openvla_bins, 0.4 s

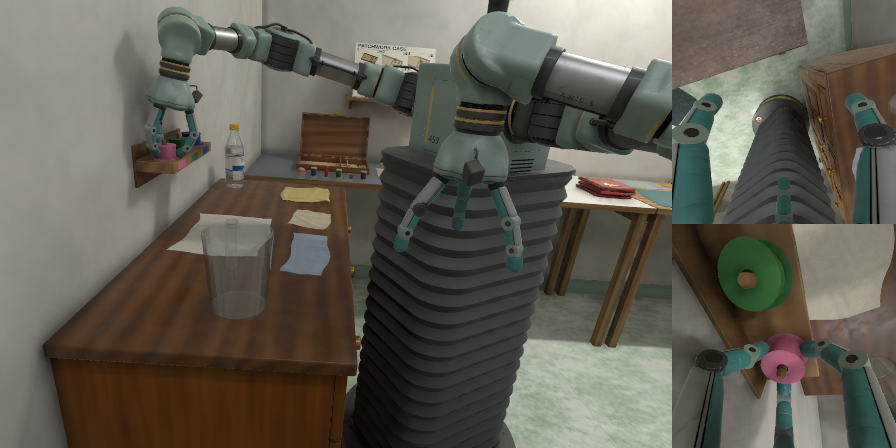R -372 -165 900, -24 92 30, 69 38 -62, 41, tips 0 -28 146, 25 14 146, -25 15 146. L 167 23 572, -7 93 35, -97 2 -24, 142, tips 0 82 147, 71 -41 147, -71 -41 147. Base. Camera 565, 7 -93 -35

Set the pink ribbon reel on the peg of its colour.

128 128 127 128 128 128 77 128 115 133 144 137 135 112 137 135 128 128 128 128 128 128 216 128 117 128 118 134 128 138 134 128 128 128 128
